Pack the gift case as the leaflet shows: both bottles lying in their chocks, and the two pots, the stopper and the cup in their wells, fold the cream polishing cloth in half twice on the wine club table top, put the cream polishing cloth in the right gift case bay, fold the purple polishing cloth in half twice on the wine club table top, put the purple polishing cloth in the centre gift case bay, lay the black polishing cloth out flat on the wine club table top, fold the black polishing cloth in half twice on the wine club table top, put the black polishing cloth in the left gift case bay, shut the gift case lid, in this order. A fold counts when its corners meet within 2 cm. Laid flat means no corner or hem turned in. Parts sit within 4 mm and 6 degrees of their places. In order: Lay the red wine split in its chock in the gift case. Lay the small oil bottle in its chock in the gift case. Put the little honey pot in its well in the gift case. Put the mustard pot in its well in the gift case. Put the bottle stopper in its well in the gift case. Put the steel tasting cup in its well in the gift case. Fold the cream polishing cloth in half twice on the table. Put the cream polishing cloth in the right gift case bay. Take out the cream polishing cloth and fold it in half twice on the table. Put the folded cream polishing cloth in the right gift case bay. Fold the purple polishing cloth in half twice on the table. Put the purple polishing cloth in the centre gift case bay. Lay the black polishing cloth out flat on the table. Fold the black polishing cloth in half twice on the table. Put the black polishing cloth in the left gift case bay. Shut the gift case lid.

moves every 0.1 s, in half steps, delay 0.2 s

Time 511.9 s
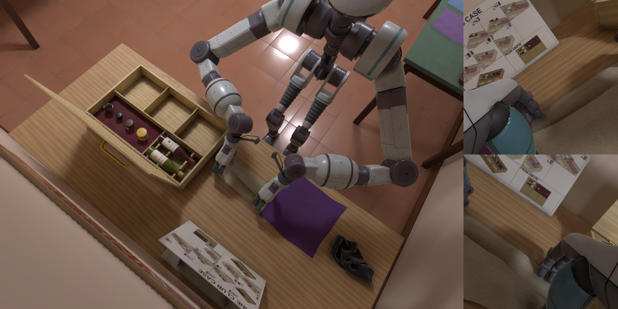C566 R518840384501600501439501420057t521520653i530597655m506597654e488797511 L563840345500600499566501575078t521491653i530393655m506392654e697784361

Ri500505500m499509500
Ri500498501
L500504500m500499500
Ri500496500m500502501 Lm500500501
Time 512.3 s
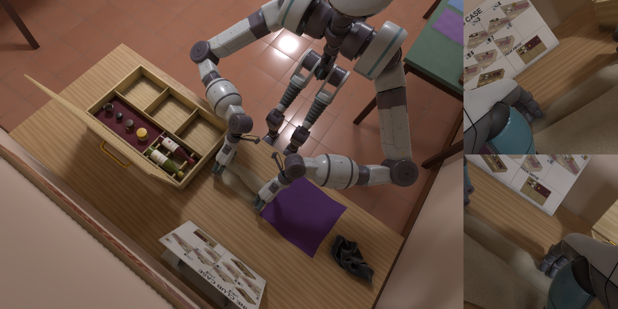C566 R518840384501600501439501420076t521512653i530609654m506608654e488797511 L563840344500600499566501575079t521491653i530393655m506392655e697784361

Rt500501500i500499500m500503501 Lm500501500
Rt501506500i500497500m501499501
Rt501511499i500495500m501496500
Rt501512499i500493500m500495500
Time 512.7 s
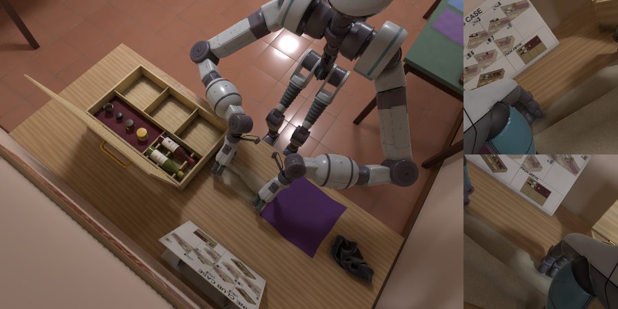C566 R518840384501600501439501420075t521512653i530605654m505609654e488797511 L563840344500600499566501575078t521491653i530393655m506392655e697784361

Rt500495500i500501500
Rm500497501
Rm500498501
Ri500503500m500498501 Lm499501500
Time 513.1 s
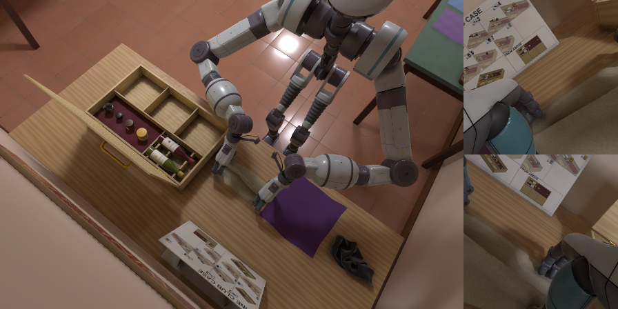C566 R517840384500600501439501420064t522519653i530602655m506605654e488797511 L563840344500600499566501575078t521491653i530393655m506392654e697784361

Ri500501500
hold
R501504502498500501500i500499500 L500500500497500502500m500501500
R502502503494500505500 L501498502492500506500t500499500
R504498505489500508500 L505496504488500511500
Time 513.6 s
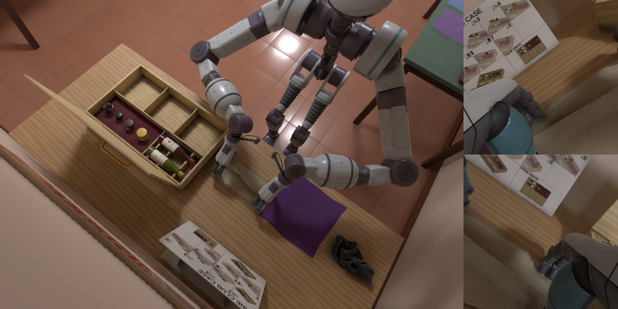C566 R517840384500600501440501420072t522512653i530605655m506604654e488797511 L563840344500600499566501575078t521491653i530393655m505393654e697784361

R504496505487500509500t500501500m500498500 L505494504487500512500t501499500
R506498505490500507500t500504500i500496500m500497500 L505496504490500510500t501496500i500504500m500503500
R508500507495500504500i500498500m500499499 L504500505i500502500m500501500
R506502508t500507500i500495500m500497499 L505502506t500493500i500505500m500503500
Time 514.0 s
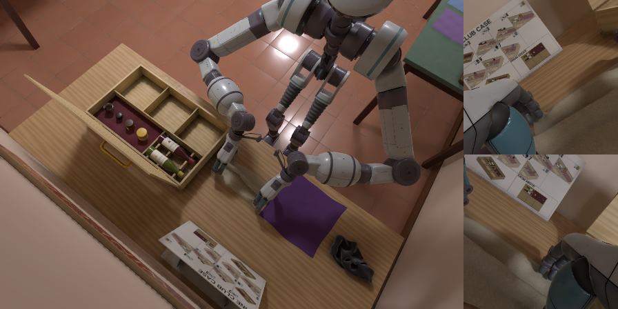C566 R518839384495600494440492421070t522513653i530604655m506602655e488798514 L564839345493599491566511575077t521491653i530393655m506393654e701785362

R506504508t500502500i500498500m500497500 L505504506t500498500i500502500m500502500
R505504506t500504500i500495500m500496500 L505504506t500496500i500505500m500505500
R506504505t500503500i500495500m500496500 L505504506t500496500i500505500m500505500
R505504504t500503500i500495500m500495500 L504504505t500496500i500505500m500505500
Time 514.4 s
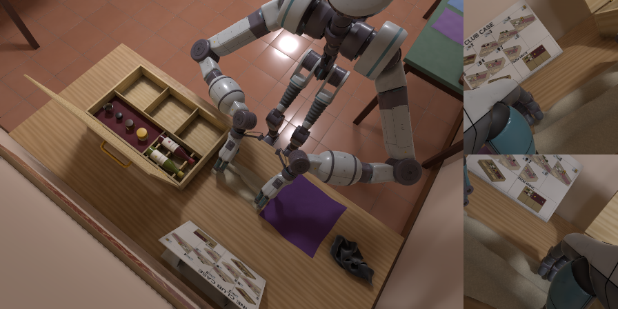C566 R519839386494600492440490421060t521519653i530600655m506599654e489799516 L565839346492599490566513574068t521486653i530398655m506397654e703786363

R502504503t500503500i500495500m500495500 Lt501500500i500501500m500501500
R500504500502500499500t501499500i500499500m500501500 L500504497503500498500t501497500i500502500m500501500
R499506498506500495500t501503500i500497500m501500500 L499506496507500492500t501492500i500505500m500503500
R496508495511500492500t500499501m500499500 L496508495508500491500t501489499i500508499m500504499
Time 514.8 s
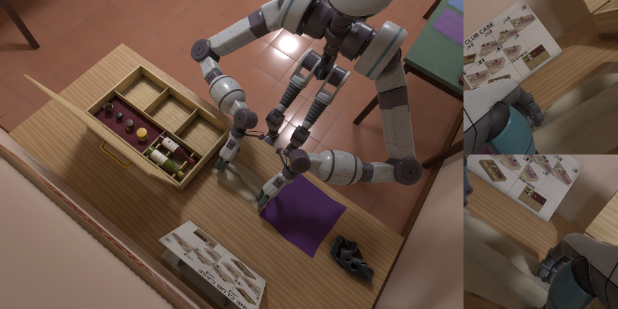C566 R520839387494600493440490421050t521523653i530594655m506593654e489799516 L565839347492599491566513574060t521482653i529402655m506401654e703786363

R495506496513500491500i500499500m500499500 L494508495510500490500t501489499i500508499m500505499
R498506497510500493500t501504500i500497500m500498500 L495506496510500493500t500505500i500497500m500501500
R499504498t501510499i500493499m500497500 Lt499509501m500499501
Rt501512498i500492499m500496499 Lt499512501
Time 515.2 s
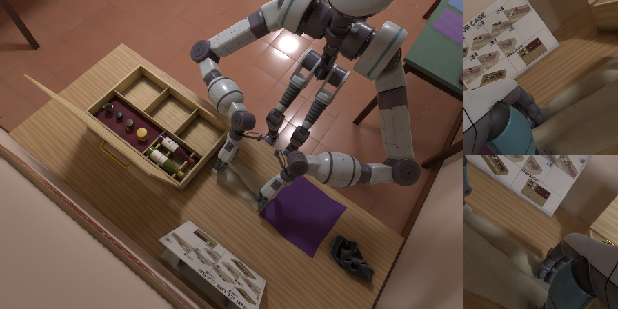C566 R520840387499600500440500420049t521523653i530592655m506593654e489798514 L565840346498600497566503575044t522472652i529410654m506405654e700785362

Rm500496500 Lt500509501
Rt500503500m500497500 Lt500507501
Rt500499500i500499500
Rt499497501i500501500 Lt500502500
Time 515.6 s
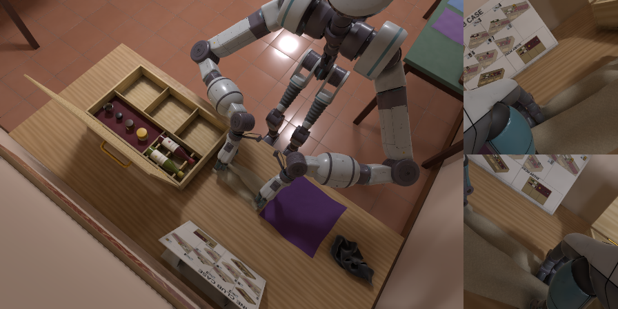C566 R520840387500600501439501420032t522534652i530585654m506589654e489798513 L565840346499600499566502575058t521482653i529404654m506404655e699785361

hold
Rt500497501i500501501 Lt501496500i500502500m500502500
R500504500 Lt501491499i500505499m500503499
Lt501486498i500508499m500504499
Rm500499500 Lm500504499
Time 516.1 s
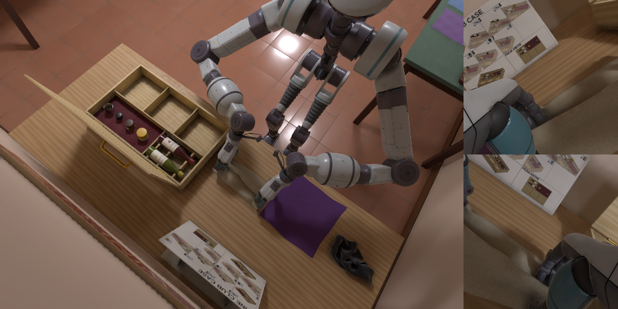C566 R520840386500600501439501420035t522532653i530585654m506588654e489798513 L565840346499600499566502575058t521483653i529405654m506405655e699785361

Rt500499500 Lt500494500i500503500
L500502500t500499500m500503500
R500504500 L500504500t500502501
Li500500501
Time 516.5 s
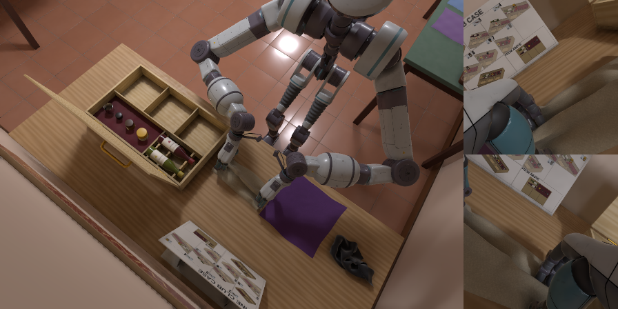C566 R520840386500600501439500420035t522531653i530585654m506587654e489798513 L565840346499600499566502575041t522471652i529411654m506409654e699785362

Rm500500501 Lm500501501
hold
Li500501500m500502501
Lm500502500
R499504498
R498504497498500501500t500498500i500502500m500501500 L498504497t500503501i500499500m500499500
R495504494t500497500i500503500 L495504494i500498500m500497500
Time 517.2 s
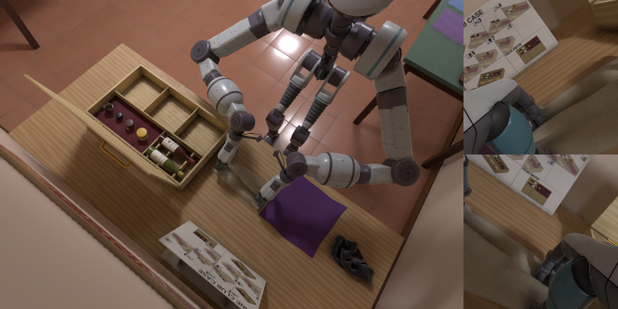C566 R520840386500600501439500420035t522531653i530585654m506587654e489798513 L565840346499600499566502575039t522472652i529412654m506412655e699785362

R495502494498500501500t500494500i500507500m500505500 L494504492t499507501i500494500m500493500
R494504492t500497501i500503500m500502500 L494504492t499502500i500498500m500497500
R494504492t500495501i500505500m500505500 L494504492t499505500i500496500m500496500
R494504492t500492500i500506500m500506500 L495504494t499508500i500494500m500494500
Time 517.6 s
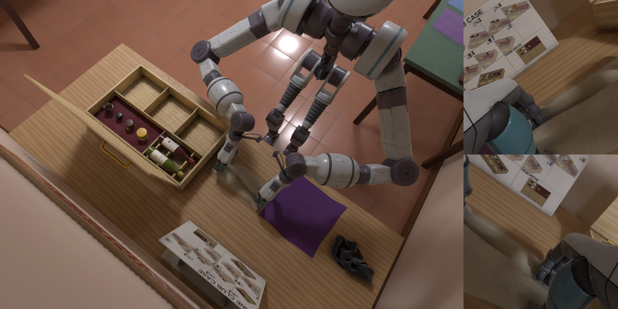C566 R519840386499600500439499420043t522527653i530589655m506590654e489798513 L564840345499600499566502575047t522476653i529408655m506408654e698785361

R496504495t500491500i500507500m500507500 L496504495t500510500i500492500m500492500
Rt500492500 Lt500510500
Rt500493500 Lt500508500
R500502500
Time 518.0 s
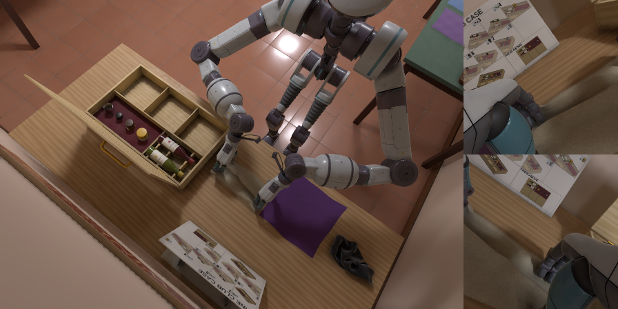C566 R518840384499600500439499420056t521519653i530596655m506596654e489798512 L563840344499600499566502575061t521483653i529402655m506401655e697785361

Rt500497500
Lt501501500
Rt501500500
Rt501504500i500498500m500499500 Lt501499500
Rt501509500i500495500m500498500 Li500501500m500501500
Rt501514499i500492499m500496499 Lt500494500i500503500m500502500
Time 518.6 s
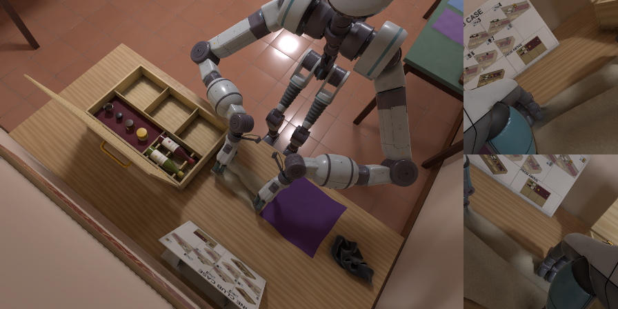C566 R518840384499600500439499420062t521515653i530597655m506597654e489798512 L563840344499600499566502575068t521488653i529400655m506400655e697785361

Lt501489500i500506500m500503500
R499504498t500507500m500496500 Lt501488499i500507499m500504499
Rt500501500 Li500505500
Rm500497501 Lt500496500m500504500
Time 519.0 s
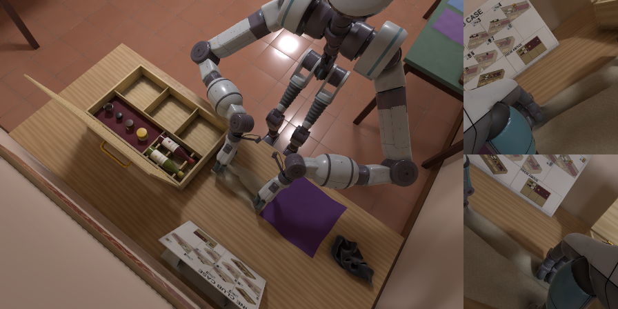C566 R518840384499600500440499420044t522527652i530589654m506593653e489798512 L563840344499600499566502575059t521482653i529404655m506402655e698785361

Rt500499500
Ri500500501 Lt500500501
Rt500498501 Li500501500m500502500
Lm500502500
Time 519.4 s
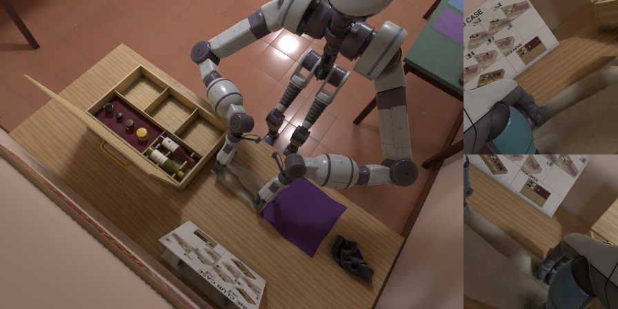C566 R518840384499600499440499420042t522527652i530589654m506590654e489798512 L563840344499600499566502575049t522477653i529408655m506406654e697785361

R499502498t500497500i500502500m500501500 L498504497t500502500i500499500m500499500
R496504495t500498500i500501500 L496504495t500501500m500499500
R495504494t500495500i500505500m500504500 L495504494t499504500i500495500m500495500
R494502495t500498500i500502500m500502500 L494504495t499500500i500498500m500499500
R494504495t500495500i500505500m500505500 L494504495t499504500i500496500m500496500
R492504493t500497501i500501500m500502500 L494504495t500501500i500499500m500499500
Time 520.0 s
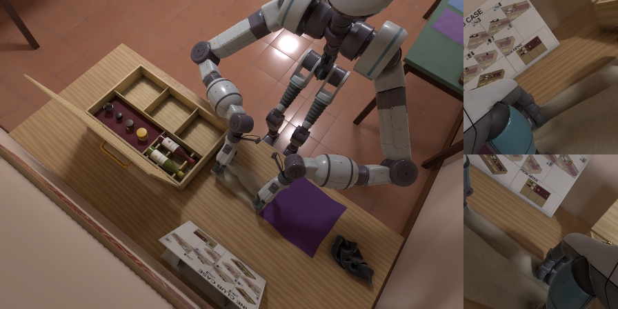C566 R518840384499600500440499420046t522524653i530591654m506591654e489798511 L563840344499600499566502575053t522479653i529406655m506406654e697785361

R494502492t499494501i500504500m499506500 L495504494t500505500i500496500m500496500
R495502494t499492500i500506500m499509500 L494504492t500508500i500493500m500494500
R496504495t500488500i500510500m500510500 Lt500512500i500490500m500490500
Rt500484499i500511500m500510500 Lt500515499i500489500m500489500
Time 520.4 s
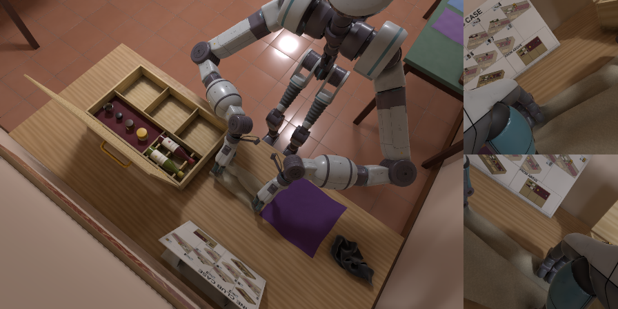C566 R517840382499600500440499420055t522519653i530595655m506595654e489798511 L562840343499600499566502575060t521483653i529403655m506403654e696785361

Rt500483499i500510500m500508500 Lt500516499i500490500m500490500
Rt500487499m500505500 Lt501513499m500492500
Rt500496500i500504500m500503500 Lt501510499m500494500
Rt500505501i500503500m500502501 Li500497500m500495500
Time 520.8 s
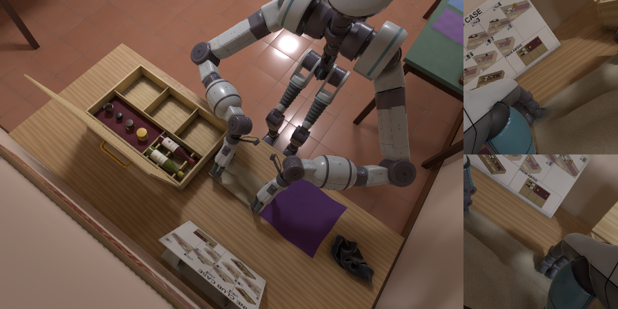C566 R516840382499600500440499420082t521504653i530606655m506607654e489798510 L561840342499600499566502575085t521496653i530391655m506392654e695785361

Ri500498500m500499500 Lt500506499i501496499
Rt501509501i500494500m500497500 Lt500504500i501494500
Rt501512501i500491500m500495500
Rt501512501i500492500 Lt500503500i500494500
